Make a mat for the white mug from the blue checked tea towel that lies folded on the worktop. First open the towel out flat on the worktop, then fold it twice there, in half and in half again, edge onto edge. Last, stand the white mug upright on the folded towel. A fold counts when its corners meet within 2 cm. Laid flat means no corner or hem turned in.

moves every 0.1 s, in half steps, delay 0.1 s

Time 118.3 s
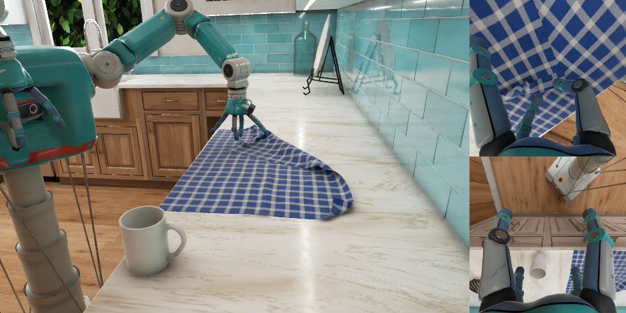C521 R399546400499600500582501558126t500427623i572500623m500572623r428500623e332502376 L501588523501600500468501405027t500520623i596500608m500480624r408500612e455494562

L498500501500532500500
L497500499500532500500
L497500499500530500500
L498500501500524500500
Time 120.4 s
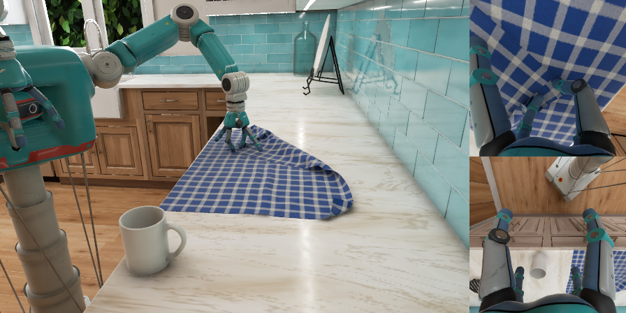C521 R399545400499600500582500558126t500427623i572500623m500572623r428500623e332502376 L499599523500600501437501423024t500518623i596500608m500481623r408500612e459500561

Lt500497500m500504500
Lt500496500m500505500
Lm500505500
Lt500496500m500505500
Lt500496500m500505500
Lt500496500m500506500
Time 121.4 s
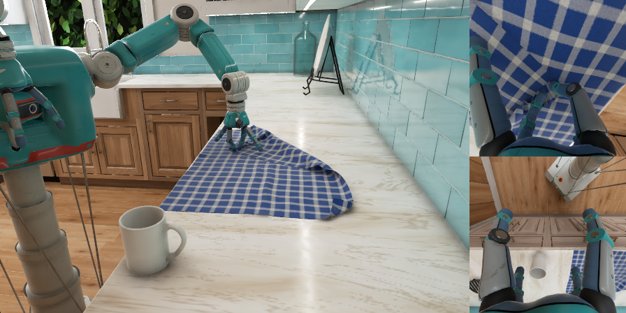C521 R399545400499600500582501558126t500427623i572500623m500572623r428500623e332502376 L500599522500600501437501423010t500512624i596500608m500489624r408500612e459500561

Lt500485491i496500503m500522486r498500499
L499504504500500500500t500479484i495500504m500532476r502500501
Lt500478484i495500504m500531475r506500504
Li495500504m500528477r506500504
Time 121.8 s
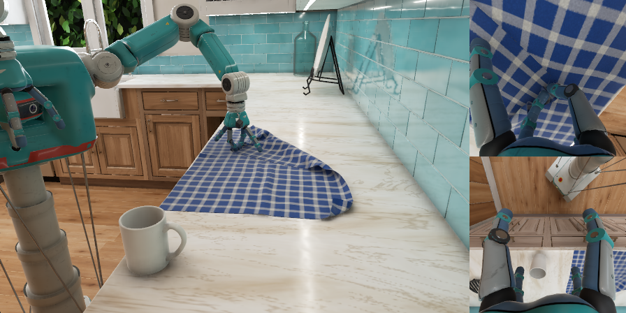C521 R399546400499600500582501558126t500427623i572500623m500572623r428500623e332502376 L500599522500600501436500423000t500508622i593500611m500495621r407500612e459500561

Li495500504r503500502
Li494500504r501500500
Li494500504
L499500503i494500504r498500499
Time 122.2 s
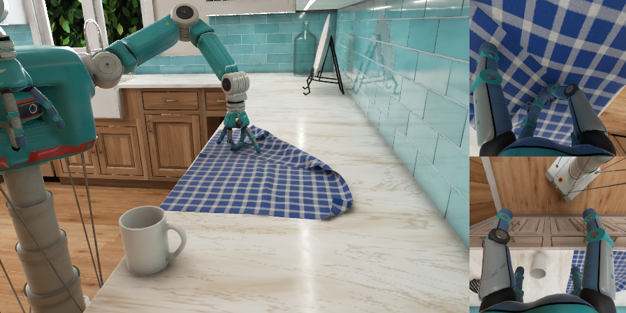C521 R399545400499600500582501558126t500427623i572500623m500572623r428500623e332502376 L500599522500600501437501423000t500508622i589500614m500495621r416500618e459500561

L499488503i494500503
L501470502i494500503r497500498
L504456505i494500503
L507450508i495500502
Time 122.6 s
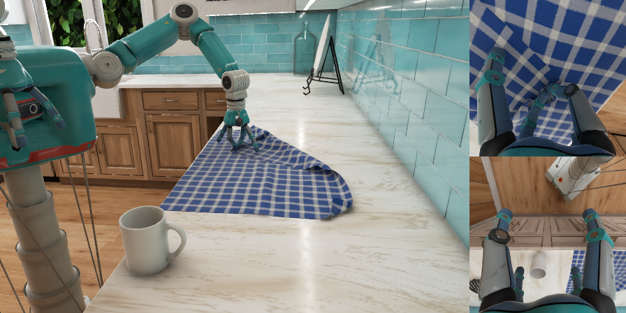C521 R399546400499600500582501558126t500427623i572500623m500572623r428500623e332502376 L500596523500600501436501423000t500508622i580500619m500495621r416500618e458498561

L511454509i496500502r501500500
L514462510
L508476506r502500501
Lr504500502
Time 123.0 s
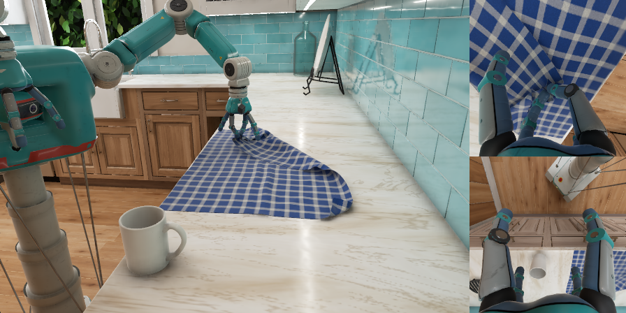C521 R399545400499600500582501558126t500427623i572500623m500572623r428500623e332502376 L502587524500600501436501423000t500508622i576500622m500495621r417500618e454494562

Lr505500503
hold
L501496502r503500501
L506484506500492500500
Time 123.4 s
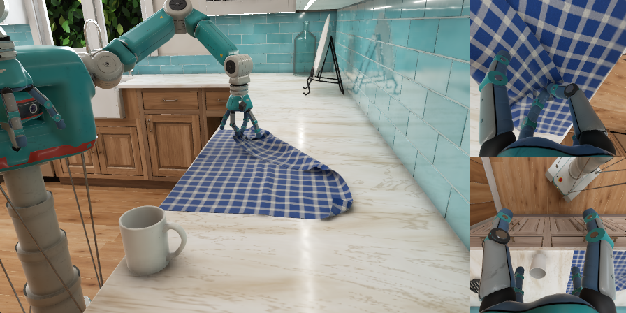C521 R399546400499600500582501558126t500427623i572500623m500572623r428500623e332502376 L502586524500600501436500423000t500508622i575500622m500495621r421500621e454494562

L516470509500482500500r501500500
L524460513500474500500r502500501
L529458516500468500500
L533460516500466500500
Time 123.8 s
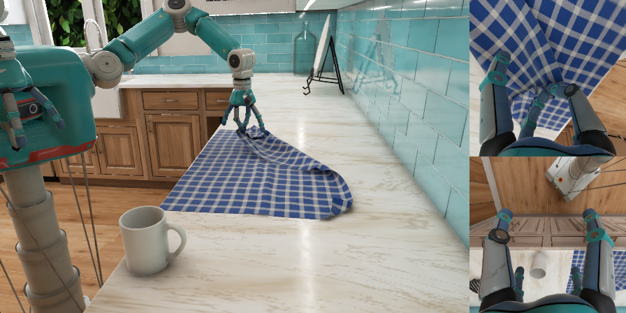C521 R399545400499600500582501558126t500427623i572500623m500572623r428500623e332502376 L506581526500600501446500416000t500508622i575500622m500495621r423500621e453493562

L533466516500466500500
L531474517499466498500
L531480517499466498500
L532484519500466500500
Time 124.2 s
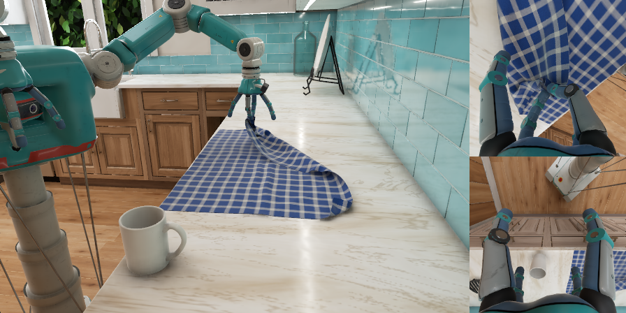C521 R399546400499600500582501558126t500427623i572500623m500572623r428500623e332502376 L513573530500600500470500405000t500508622i575500622m500495621r425500622e454493562

L534486518502466499500
L534488518502464499500
L533488516500464500500
L533488516499466498500
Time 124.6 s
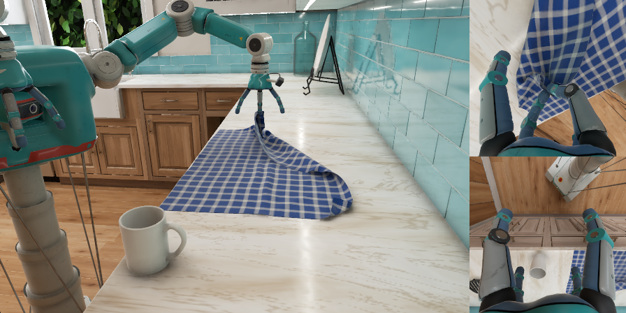C521 R399546400499600500582501558126t500427623i572500623m500572623r428500623e332502376 L520571534500600501497501400000t500508622i575500622m500495621r425500622e457496561

L532488519502466499500
L532488519500468500500
L529490516499470498500
L521492512501476497500
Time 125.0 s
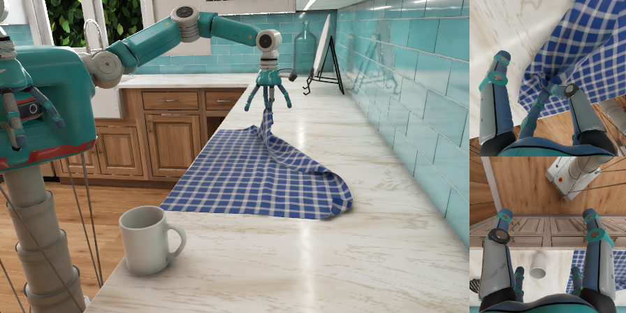C521 R399546400499600500582501558126t500427623i572500623m500572623r428500623e332502376 L528568537500600500523500403000t500508622i575500622m500495621r425500622e461502560

L513494508502486499500
L508494504500494500500
hold
hold
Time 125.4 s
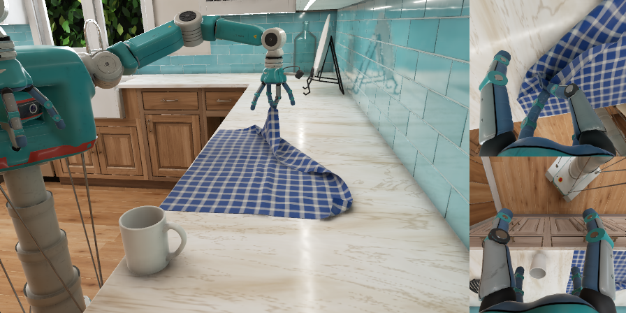C521 R399546400499600500582501558126t500427623i572500623m500572623r428500623e332502376 L531567539500600501535501406000t500508622i575500622m500495621r425500622e462505559

hold
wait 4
L509500508499492498500
L520502514501484496500
L532506521502476493500
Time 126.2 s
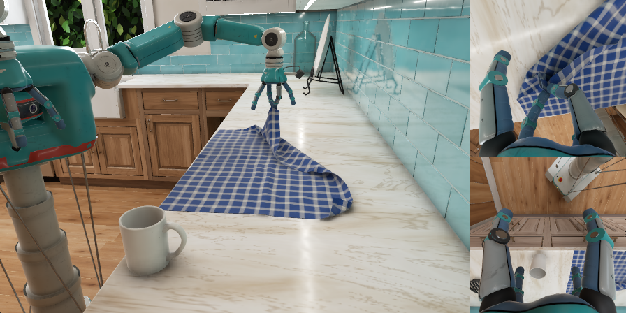C521 R399545400499600500582501558126t500427623i572500623m500572623r428500623e332502376 L532567539501600501537500407000t500508622i575500622m500495621r425500622e463505559

L542506524501468491500
L545506527501466489500
L545508527500466487500
L543510527500466487500
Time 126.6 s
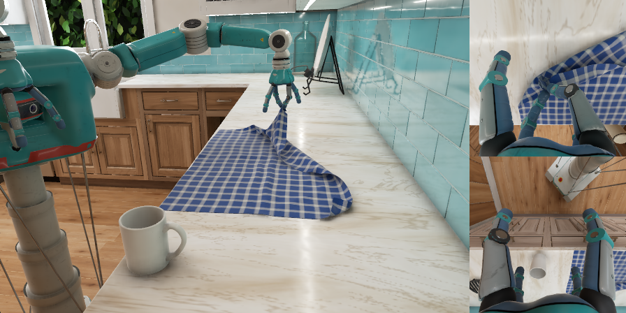C521 R399546400499600500582501558126t500427623i572500623m500572623r428500623e332502376 L541569544507600502557498418000t500508622i575500622m500495621r425500622e466512557

L543510526500468487500
L542510524499468485500
L540512524499468484500
L538514525498470482500
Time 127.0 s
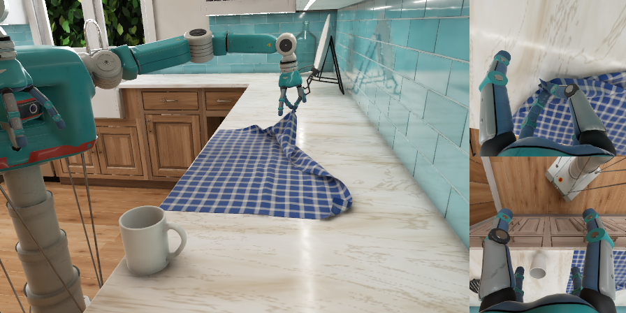C521 R399546400499600500582501558126t500427623i572500623m500572623r428500623e332502376 L551572550515599504575491435000t500508622i575500622m500495621r425500622e470519553

L537516521497470480500
L536518519497470478500
L536518519499472477500
L534520518497474478500
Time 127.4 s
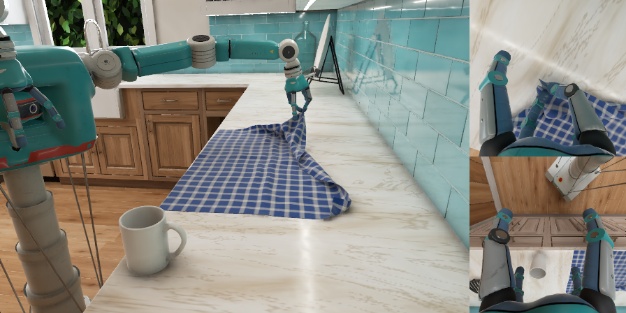C521 R399546400499600500582501558126t500427623i572500623m500572623r428500623e332502376 L560576555529596507586477454000t500508622i575500622m500496621r425500622e472523551

L533522516496474476500m500527478
L533520516495474474500
L531520517493476475500
L531522517493478473500
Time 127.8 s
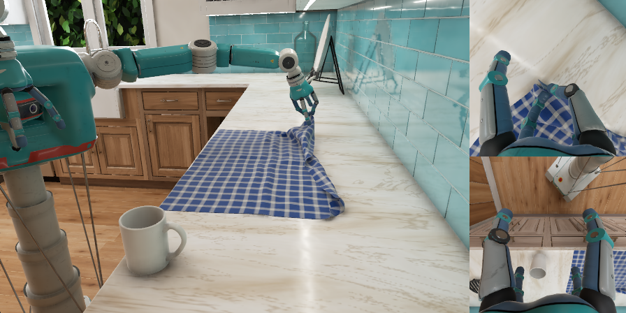C521 R399546400499600500582501558126t500427623i572500623m500572623r428500623e332502376 L568581558543589511588461473000t500508622i575500622m500496621r425500622e472527550

L531522517493478473500
L530524515493480473500
L531526517494482470500
L531526517495484468500
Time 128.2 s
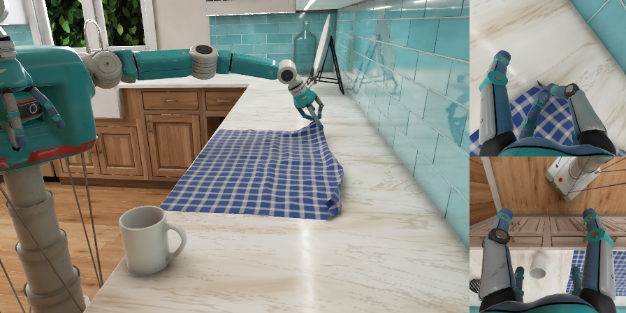C521 R399546400499600500582501558126t500427623i572500623m500572623r428500623e332502376 L575586562558580515581442490000t500508622i575500622m500496621r425500622e473532550

L529526516497488467500
L523522511497492473500
L517514507499496479500
L508506504501498489500
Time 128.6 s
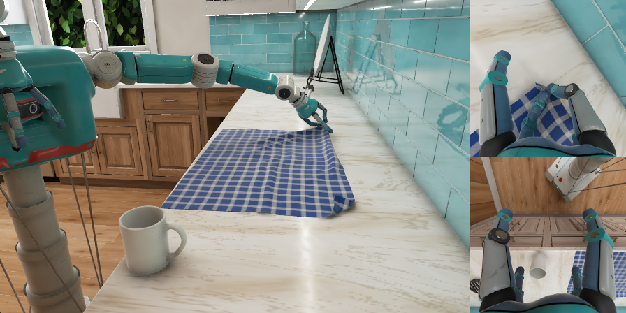C521 R399546400499600500582501558126t500427623i572500623m500572623r428500623e332502376 L582592565573565519567425499000t500508622i575500622m500496620r425500622e473539549

hold
hold
hold
L500498500
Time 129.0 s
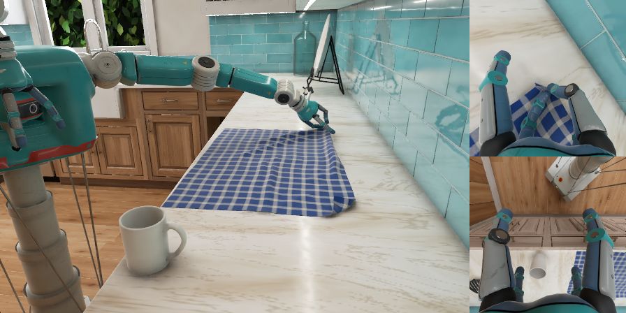C521 R399545400499600500582501558126t500427623i572500623m500572623r428500623e332502376 L583593565576562520563422500000t500508622i575500622m500496620r425500622e473541549

Lt500481486i502500499m500524481r498500499
Lt500492493i510500495m500510492r490500495
Lt500504499i514500492m500494501r484500490
Lt500508501i516500490m500487503
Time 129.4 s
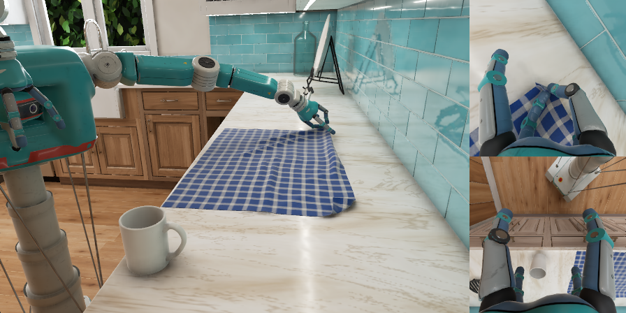C521 R399546400499600500582501558126t500427623i572500623m500572623r428500623e332502376 L583593565576562520563422500000t500509622i580500620m500496620r419500620e473541548

Lt500509502i513500491m500485504r489500492
Lt500506502m500489503r492500494
Lt500502500i505500496m500496501
hold
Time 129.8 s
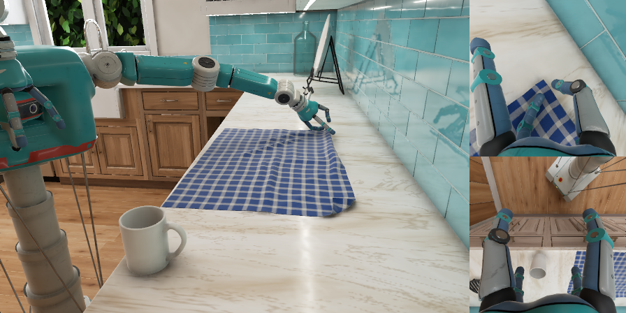C521 R399546400499600500582501558126t500427623i572500623m500572623r428500623e332502376 L583593565576562520563422500021t500517623i595500610m500483623r406500610e473541548

L494490500r499500499
L485478494499500503500
Re500500500 L473464490498500505500e488432532
L464452487498500507500
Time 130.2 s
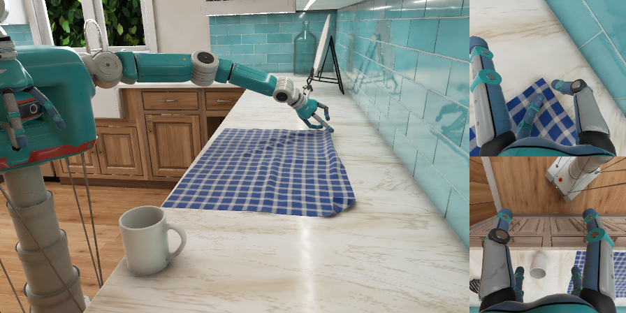C521 R399546400499600500582501558126t500427623i572500623m500572623r428500623e332502376 L581590564575563519564423500021t500517623i596500608m500483623r404500609e472537551

L462452488498500507500
L471462489498500507500
L483476493
L492490496499500503500
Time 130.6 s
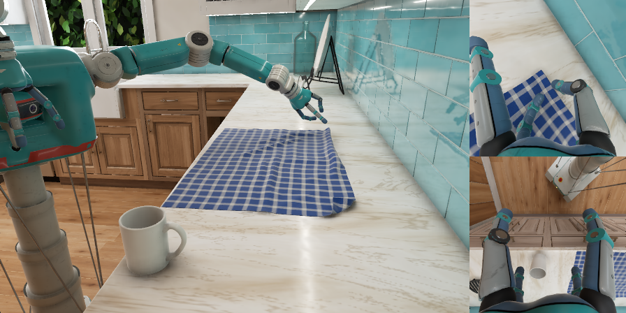C521 R399545400499600500582501558126t500427623i572500623m500572623r428500623e332502376 L574581561572566519567426501021t500517623i596500608m500483623r404500609e468521557

hold
hold
L489496504498500507500t500503500m500498499
L473494507497502516500
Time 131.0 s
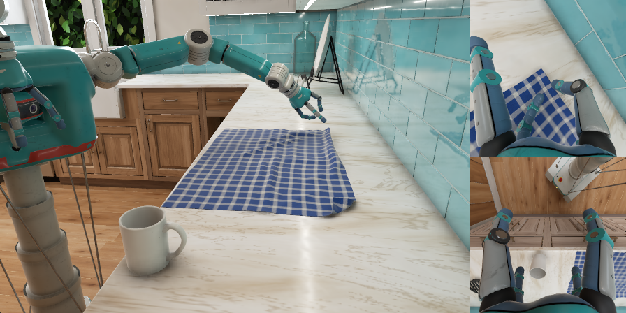C521 R399546400499600500582501558126t500427623i572500623m500572623r428500623e332502376 L573581561571568518569427501021t500517623i596500608m500483623r404500609e468520558

L458492512498504524500m500498500
L446492516497504528500
L443492518495504534500
L441492518495504534500
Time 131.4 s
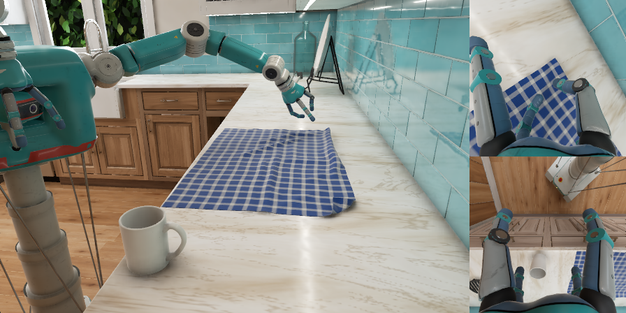C521 R399546400499600500582501558126t500427623i572500623m500572623r428500623e332502376 L563580564558580515581441501026t500520623i596500608m500481623r404500609e465513560

L440492516495504534500
L438494517493504534500
L434494518493506534500
L429496520493506534500
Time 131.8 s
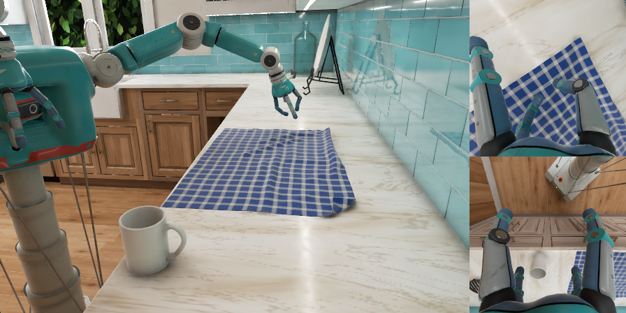C521 R399546400499600500582501558126t500427623i572500623m500572623r428500623e332502376 L549580567536593509593464500026t500520623i596500608m500481623r404500609e462507561

L421498523493506534500
L413500523494508532500
L405504526495510527500
L402508527496510525500
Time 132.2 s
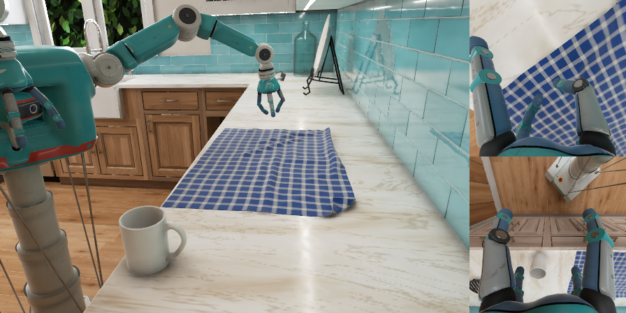C521 R399546400499600500582501558126t500427623i572500623m500572623r428500623e332502376 L531580572513599504599488495026t500520623i596500608m500481623r404500609e459500561

L402512527496508518500
L402516527496508512500
L403520527498510507500
L407520525501510502500
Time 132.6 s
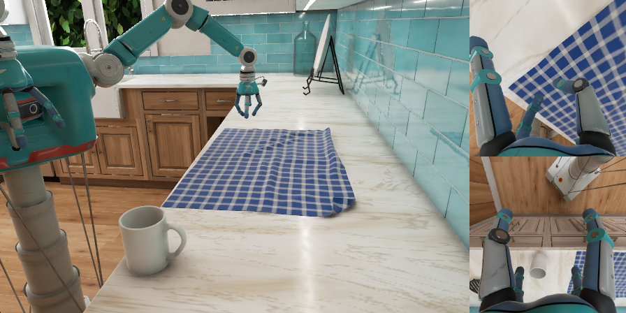C521 R399546400499600500582501558126t500427623i572500623m500572623r428500623e332502376 L511583577501600500599499490026t500520623i596500608m500481623r404500609e452491562

L425516521501506502500
L448510514501504502500e478486510
L473504507
hold
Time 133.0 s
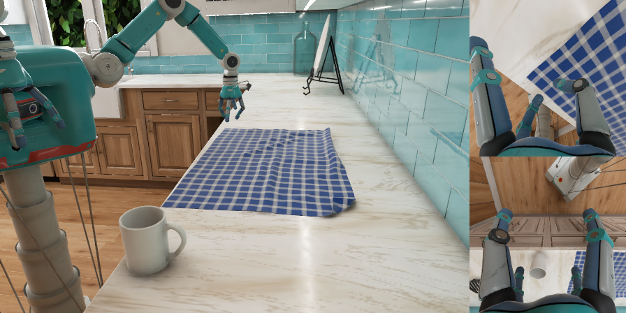C521 R399545400499600500582501558126t500427623i572500623m500572623r428500623e332502376 L494588581500600501599500484026t500520623i596500608m500481623r404500609e445485563

L499498503500500500500
hold
L503502501
L511522502498500501500
L518540502
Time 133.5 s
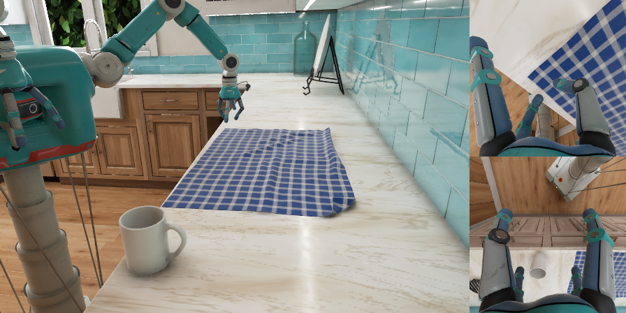C521 R399545400499600500582501558126t500427623i572500623m500572623r428500623e332502376 L494589582500600501599500484026t500520623i596500608m500481623r404500609e445485564

L515544501
L510536503499502498500
L503526501
L500520500500500500500
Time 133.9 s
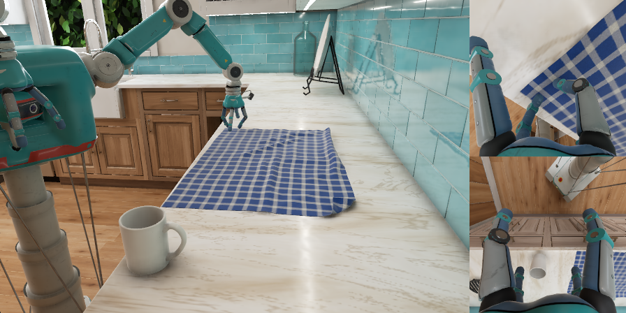C521 R399546400499600500582501558126t500427623i572500623m500572623r428500623e332502376 L497598582500600500599500483026t500520623i596500608m500481623r404500609e450491565

L500512500
hold
L498504501
Lt500500501m500499501
L497504503
L491504516m500498501
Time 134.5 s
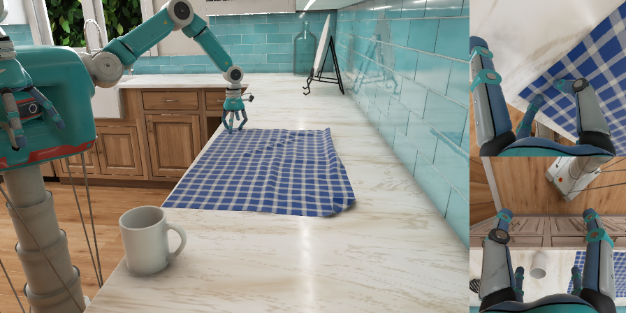C521 R399546400499600500582500558126t500427623i572500623m500572623r428500623e332502376 L497599582500600500599500483025t500519623i596500608m500481623r404500609e451493565

L481504530t500501501
L475504538
L472504541m500497501
L473504539
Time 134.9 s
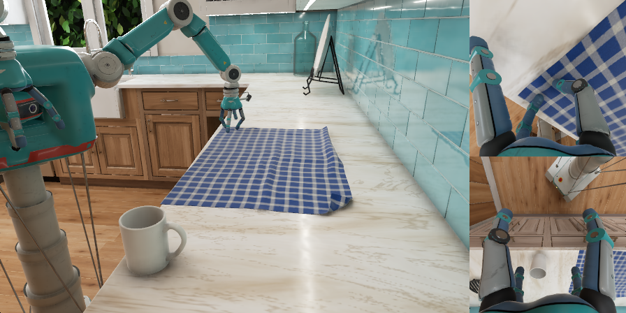C521 R399546400499600500582500558126t500427623i572500623m500572623r428500623e332502376 L494599587500600500599500483024t500519623i596500608m500481623r404500609e450493566

L478504535t500502501m500497501
L486504522
Lm500497501
L497504503
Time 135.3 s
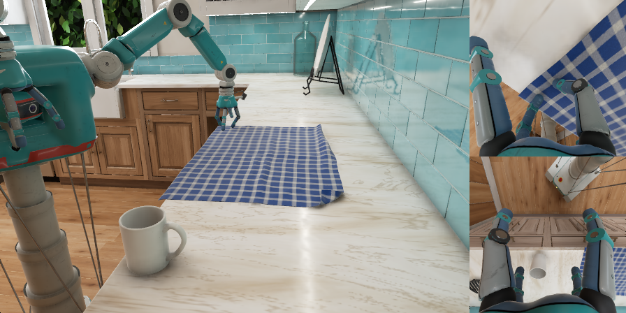C521 R399546400499600500582500558126t500427623i572500623m500572623r428500623e332502376 L490599594501600500599499483025t500519623i596500608m500481623r404500609e449493567

hold
hold
L500476500
L508450493501498502500t500496500m500503501
L536446471501494502500t500494500m500505500
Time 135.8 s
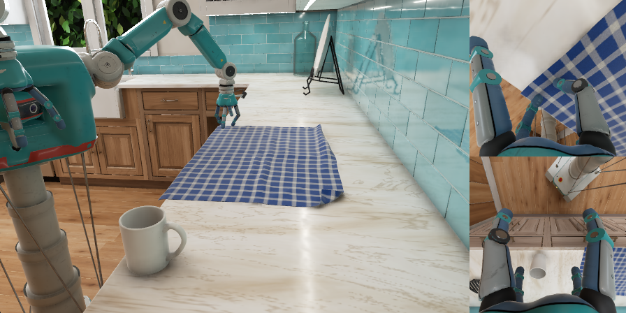C521 R399546400499600500582501558126t500427623i572500623m500572623r428500623e332502376 L491596594500600500599500483028t500520624i596500608m500479624r404500609e448492567

L562456447501492502500t500493499m500507499
L578470437500492500500t500494499m500507499
L584478435500490500500t500494500m500506500
L583480434499490498500t500495500m500505500
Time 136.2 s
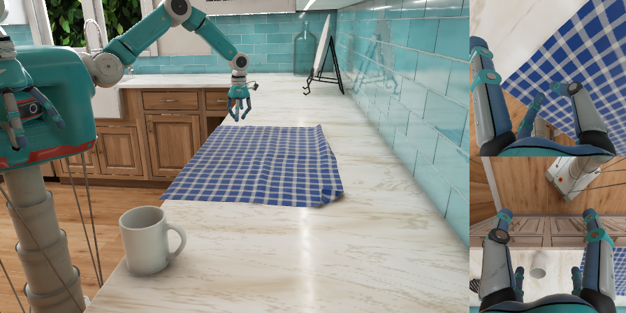C521 R399546400499600500582501558126t500427623i572500623m500572623r428500623e332502376 L505588582499600500599501489013t500512623i596500608m500486623r404500609e450490563

L580482432499490496500t500495500m500506500
L582488432499490492500t500495500m500506500
L583492434502490487500t500495500m500506500
L581498434503492478500t500496500m500506499
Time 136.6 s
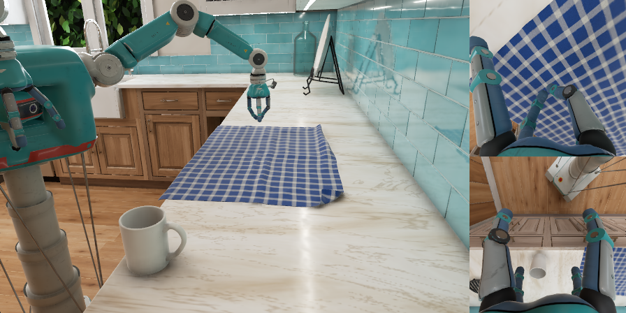C521 R399545400499600500582501558126t500427623i572500623m500572623r428500623e332502376 L524585567504600500600496497001t500506623i596500608m500492624r404500609e457497561

L579504435502492470500t500491495i499500501m500514492r502500502
L572508439501492466500t500482488i496500503m500526481r505500504
L566512446501492466500t500488492i493500505m500518488r505500504
L560516452502492463500t500496498m500508496r505500504
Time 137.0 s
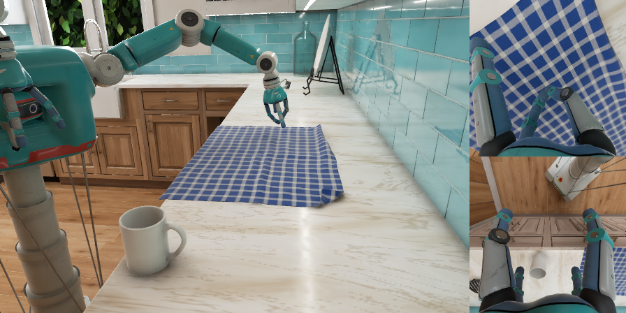C521 R399545400499600500582501558126t500427623i572500623m500572623r428500623e332502376 L541586553525597503597475503000t500503623i594500611m500495623r407500611e461504560

L555516456502494463500t500498498i495500504m500505497r505500504
L553516457500494464500t500498498i495500503m500505497r505500504
L553518457500494464500i496500503m500505497r505500503
L550520462500496470500i497500502r502500501
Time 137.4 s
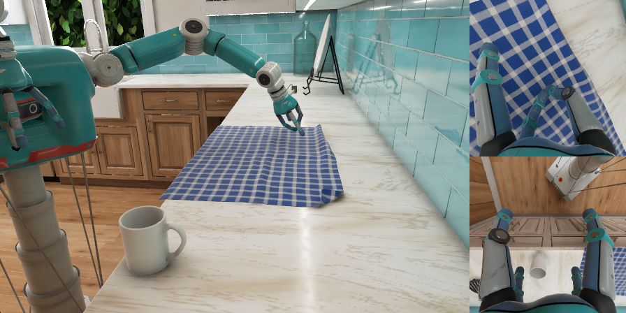C521 R399545400499600500582501558126t500427623i572500623m500572623r428500623e332502376 L554590543550586506586450508000t500505623i587500615m500495623r412500615e465511560

L546524474500498477500
L540530488499498485500t500497498r500500499
L536534500i501500500m500504497r501500500
L538524506501500497500r499500500
